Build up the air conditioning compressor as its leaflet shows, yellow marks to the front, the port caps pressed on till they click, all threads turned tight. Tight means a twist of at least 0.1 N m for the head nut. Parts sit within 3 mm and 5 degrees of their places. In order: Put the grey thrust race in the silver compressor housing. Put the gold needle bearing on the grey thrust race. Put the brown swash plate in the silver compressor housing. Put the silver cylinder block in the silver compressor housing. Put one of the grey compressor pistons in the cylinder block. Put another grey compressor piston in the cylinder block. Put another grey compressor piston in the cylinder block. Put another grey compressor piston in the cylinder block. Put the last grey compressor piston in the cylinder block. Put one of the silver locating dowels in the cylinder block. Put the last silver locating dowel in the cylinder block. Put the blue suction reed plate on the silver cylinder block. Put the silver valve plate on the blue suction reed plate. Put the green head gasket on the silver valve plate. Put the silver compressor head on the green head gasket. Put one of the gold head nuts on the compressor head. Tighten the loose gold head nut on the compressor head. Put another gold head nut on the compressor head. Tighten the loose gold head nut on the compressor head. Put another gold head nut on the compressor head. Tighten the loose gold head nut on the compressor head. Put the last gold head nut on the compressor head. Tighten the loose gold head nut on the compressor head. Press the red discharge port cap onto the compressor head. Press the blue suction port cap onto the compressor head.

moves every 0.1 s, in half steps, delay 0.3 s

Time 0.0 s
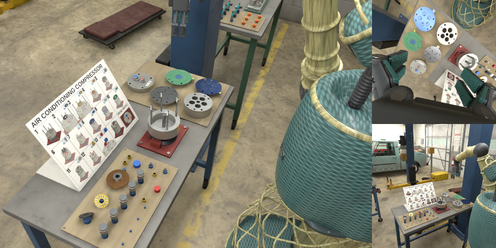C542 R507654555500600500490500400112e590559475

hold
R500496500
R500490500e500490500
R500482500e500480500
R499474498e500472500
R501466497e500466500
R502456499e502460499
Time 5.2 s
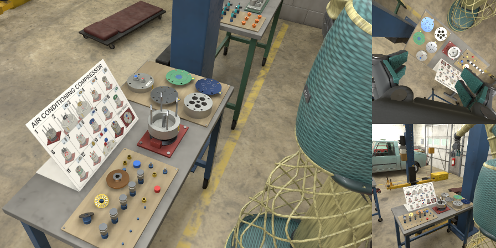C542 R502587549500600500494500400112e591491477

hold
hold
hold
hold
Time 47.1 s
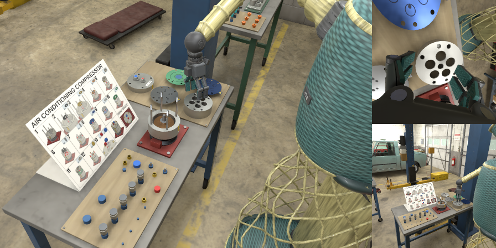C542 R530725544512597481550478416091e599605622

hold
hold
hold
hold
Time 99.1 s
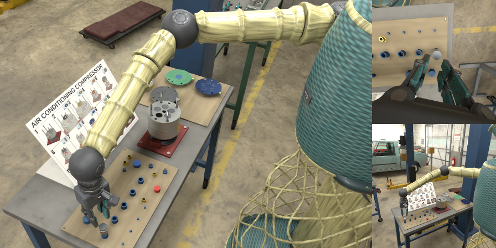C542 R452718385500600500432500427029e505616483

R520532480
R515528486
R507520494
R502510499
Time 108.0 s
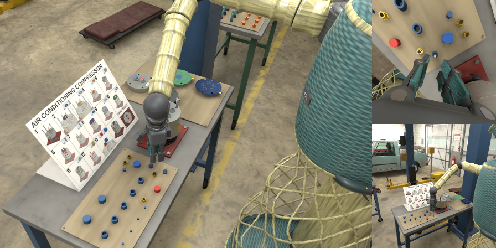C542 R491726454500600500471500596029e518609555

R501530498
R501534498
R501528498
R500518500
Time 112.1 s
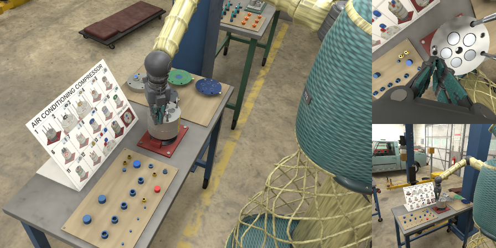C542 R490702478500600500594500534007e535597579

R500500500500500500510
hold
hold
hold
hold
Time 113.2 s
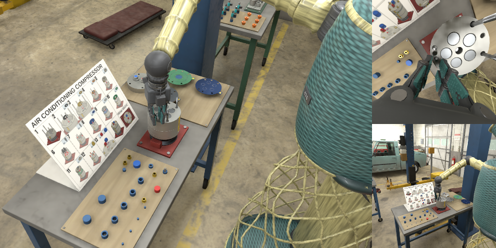C542 R490702478500600500594500534020e535597579

R536526428500432500500e462518452
R538552427500418500500e455526442
R536566432501414502500e457532441
R535576439501412502500
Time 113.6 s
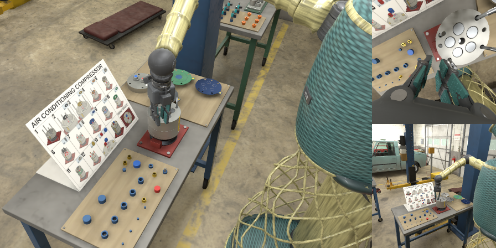C542 R494697470500600500586500551020e532595575

R531580446500414500500
R521572457500424500500
R516564469498438501500
R511544480498456501500
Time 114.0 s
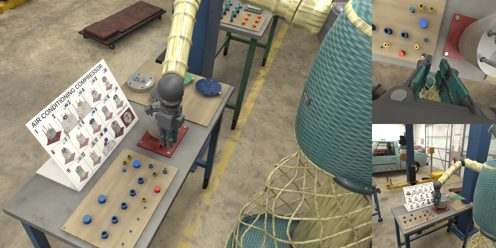C542 R502711455500600501537500593020e522602561

R508526490498474501500
R503510495500488500500
hold
hold
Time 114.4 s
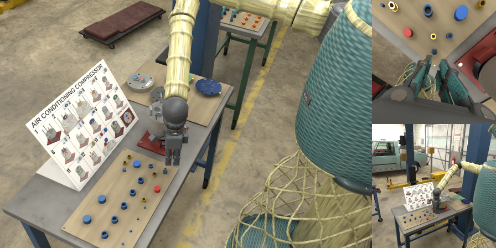C542 R506725448500600500490500599020e517608552

hold
R498508501
R496518499
R493530498e497524497
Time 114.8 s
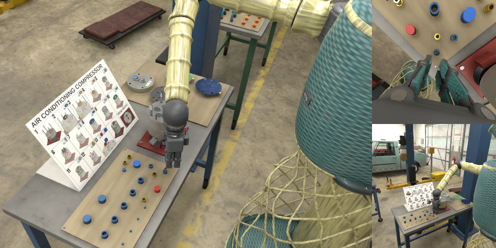C542 R506726447500600500484500599020e516608551

R493536498
R496530499
R498518501
R500506500
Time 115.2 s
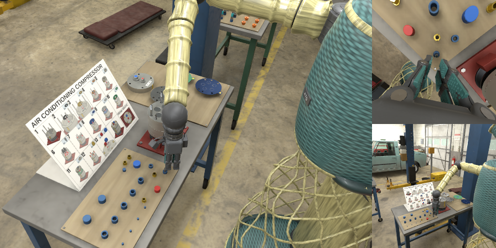C542 R505731447500600500485500599020e516613549

hold
hold
hold
R499500498501500502480
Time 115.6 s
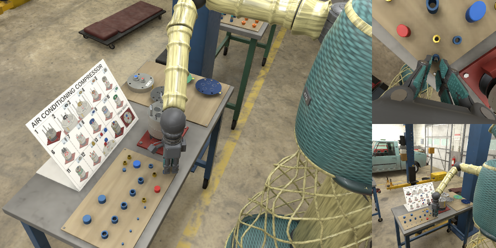C542 R505735447500600500485500599020e516614549

hold
R500500500500500500500
hold
hold
hold
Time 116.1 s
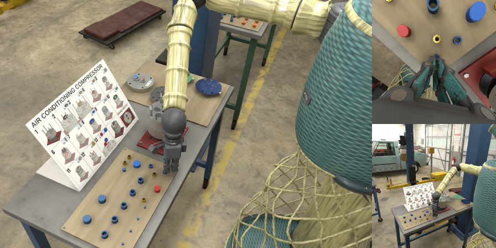C542 R505735447500600500485500599007e516614549

R500484500
R500466500
R501438510500498500500
R502414522500494500500
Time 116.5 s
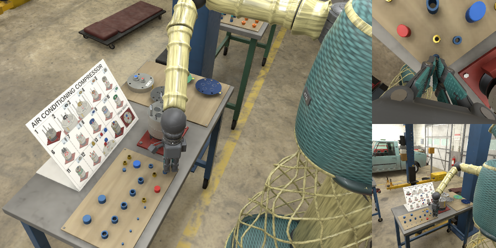C542 R505735447500600500485500599007e516614549

R500396537500488500500e531434554
R501390549499480498500e540432564
R500392562501476498500e549432572
R499398571502476499500
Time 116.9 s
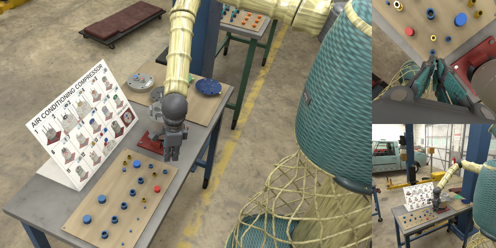C542 R505719451499600500481500598007e518605554

R498406577502476499500
R498410585502476499500
R499422596502476499500e584466589
R497434604502476499500e588484588
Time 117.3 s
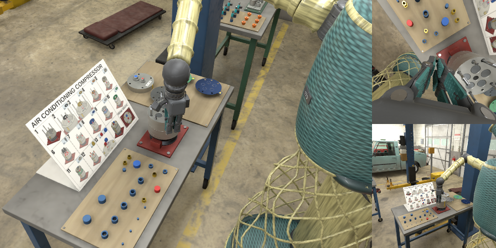C542 R504694467499600500462500593007e532587574

R498458608501476498500
R498488606501476498500
R497528596502478499500
R498558583502478501500
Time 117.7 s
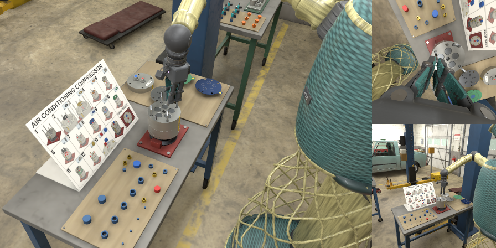C542 R504680486499600500448500585007e547583588

R498572561502480501500
R498568538500484500500e512538515
R499552519500488500500
R501532510
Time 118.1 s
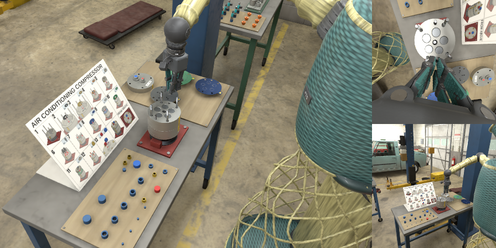C542 R504688506500600500434500575007e561587601

R501512504501498502500
R502502499
hold
hold
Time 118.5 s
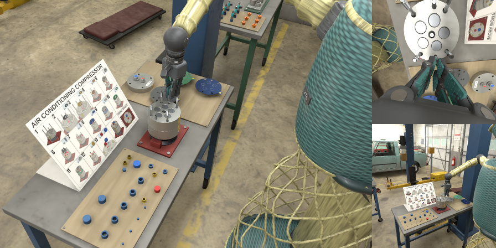C542 R503698510500600500429500571007e563593604

hold
hold
R499498498
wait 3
R501506498
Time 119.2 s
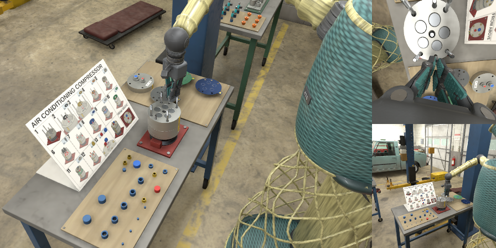C542 R504698510499600500429500570007e563593604

R501514496
R501516496
R499516498
R500516500
R502512499
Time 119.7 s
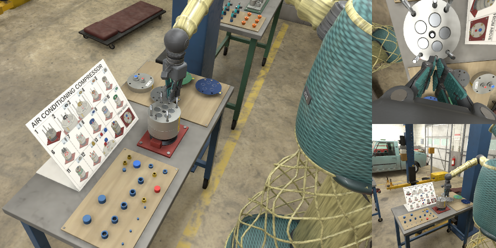C542 R504699510500600500429500570007e562594603

R502514499
hold
hold
hold
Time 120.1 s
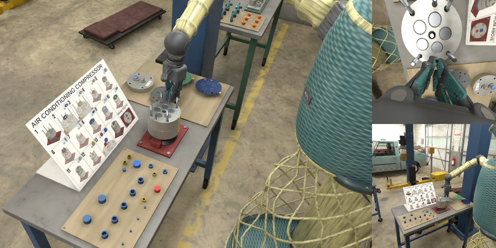C542 R503701510499600499429500570007e562595603

R502504499
R500498500
R501492502
R501488502
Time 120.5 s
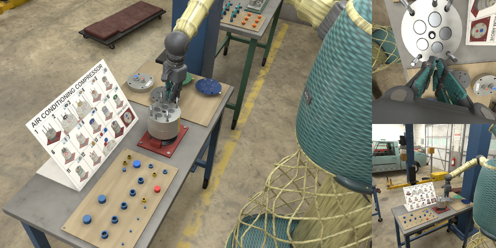C542 R504701510498600499429500570007e562595603

hold
hold
hold
hold
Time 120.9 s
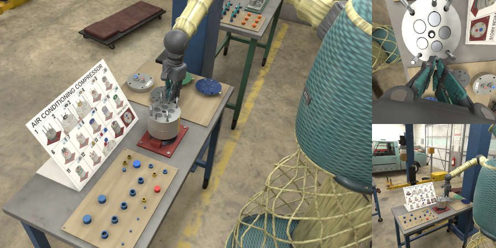C542 R503700510499600500429500570007e562594603

R501502498
R503506497
R502510499
R502510499
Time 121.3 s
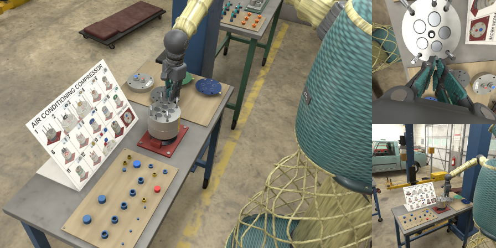C542 R503700510500600500429500570007e562594603

R501510498
R499510498
R499506498
hold
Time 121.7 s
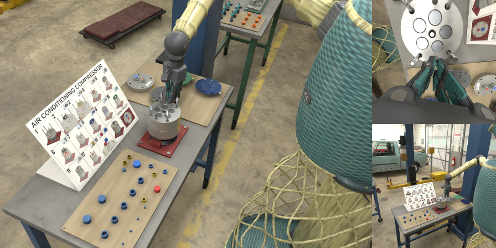C542 R504702510500600500429500570007e562594603

hold
R499498498500500500510
hold
hold
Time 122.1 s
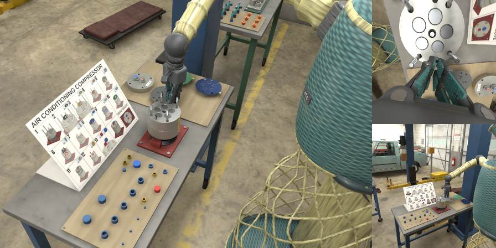C542 R504703510500600500429500570007e561595603

R502500499
hold
hold
hold
R499488498
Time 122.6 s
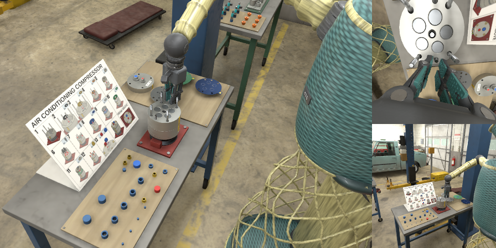C542 R504703510500600500429500570017e561595603

R502476501
R518474512500502500500
R536484525500508500500e545508529
R559500548499524502500
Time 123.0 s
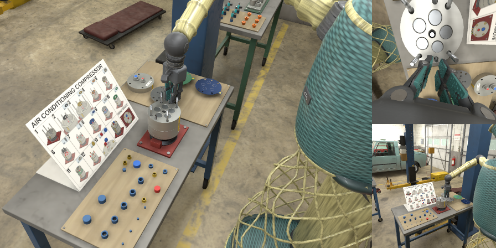C542 R504701510500600500429500570017e561594603

R579516563495540505500
R590526571496556507500
R593534574496566507500
R590540571496570507500
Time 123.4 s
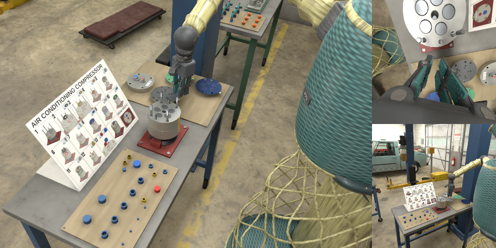C542 R514700518498600499439500579017e573596610

R590544571498570509500
R590548571500570508500
R590550571501570510500
R587552570503568510500
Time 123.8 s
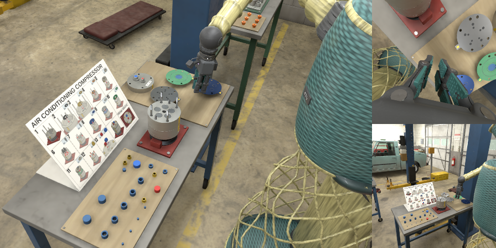C542 R534708534490600498485500599017e604606623

R584552566505566509500e621530496
R571546555506558507500
R558540544505548505500
R537528529503532503500
